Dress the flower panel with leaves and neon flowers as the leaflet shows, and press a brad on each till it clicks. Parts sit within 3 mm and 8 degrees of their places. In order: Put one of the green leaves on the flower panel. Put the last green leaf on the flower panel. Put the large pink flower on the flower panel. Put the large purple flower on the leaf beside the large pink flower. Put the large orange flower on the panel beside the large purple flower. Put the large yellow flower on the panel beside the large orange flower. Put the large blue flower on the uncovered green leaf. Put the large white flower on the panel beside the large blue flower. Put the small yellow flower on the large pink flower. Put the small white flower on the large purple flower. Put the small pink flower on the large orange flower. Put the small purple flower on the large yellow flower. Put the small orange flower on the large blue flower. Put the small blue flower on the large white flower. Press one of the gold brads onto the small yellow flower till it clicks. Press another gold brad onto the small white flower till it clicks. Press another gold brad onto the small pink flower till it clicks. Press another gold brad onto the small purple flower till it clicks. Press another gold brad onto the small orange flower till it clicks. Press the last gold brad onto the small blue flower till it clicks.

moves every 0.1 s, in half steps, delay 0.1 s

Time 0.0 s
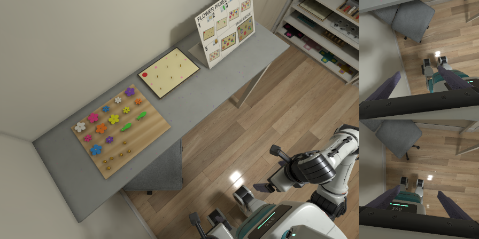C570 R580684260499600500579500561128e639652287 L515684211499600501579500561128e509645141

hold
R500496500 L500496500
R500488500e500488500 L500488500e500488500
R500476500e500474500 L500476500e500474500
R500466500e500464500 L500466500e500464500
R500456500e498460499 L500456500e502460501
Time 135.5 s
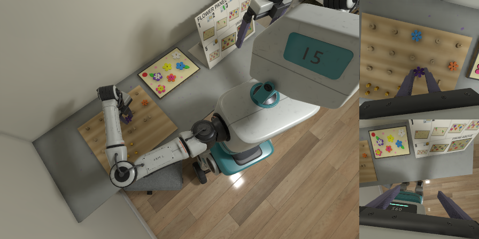C570 R567640384500600500590500543128e631608399 L429718334499600499550501587034e447662260

L552500598503518499500
L551500595502518501500e476510588
L551498595502520501500e480506594
L552500598500520500500e487504599
L552500598500518500500e494508597
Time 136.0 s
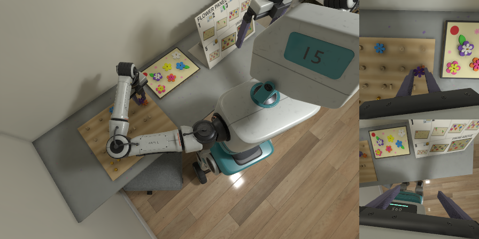C570 R567640384500600500590500543128e631608399 L445718363499600500566501575034e439666290

L550500597502518501500
L550500597503520499500
L553500596503520499500
L553500596502518501500
L552500598502518501500
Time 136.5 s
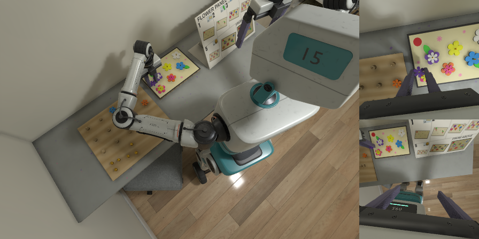C570 R567640384500600500590500543128e631608399 L457718386500600500578500563034e441667312

L555498597502520501500
L554500594502520501500
L548502587502518501500
L540508575502518501500
L526512552502514501500
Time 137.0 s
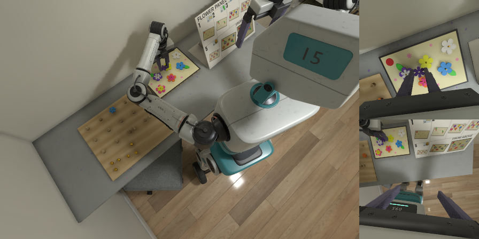C570 R567640384500600500590500543128e631608399 L472719413499600499588501547034e455666342

L513516531503510499500
L505514515
L500512504
L500506500
hold
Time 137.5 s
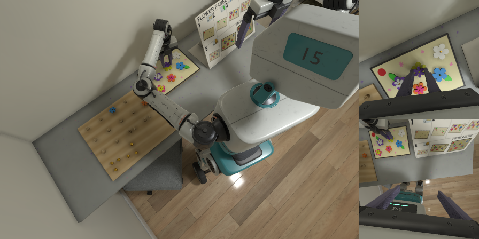C570 R567640384499600500590500543128e631608399 L474722417500600501590500543034e458667345

hold
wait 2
L498504499
L498506499
L500508500
L500508500
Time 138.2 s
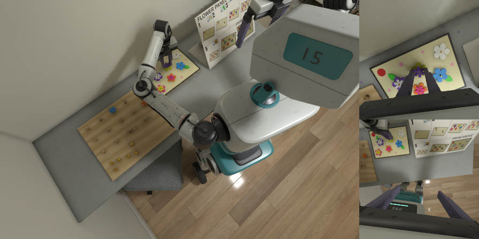C570 R567640384499600500590500543128e631608399 L474723417500600501590500543034e457667345

L500508500
L500506500
L500508500
L500508500
L500506500
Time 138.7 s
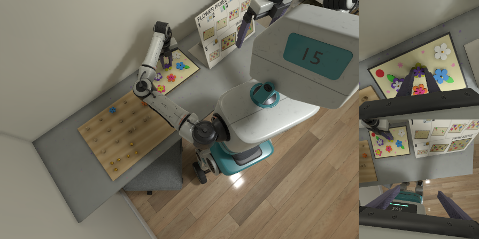C570 R567640384499600500590500543128e631608399 L474725417500600501590500543034e457668345

hold
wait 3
L500502500
L500504500500500500514
L498504499500500500510
hold
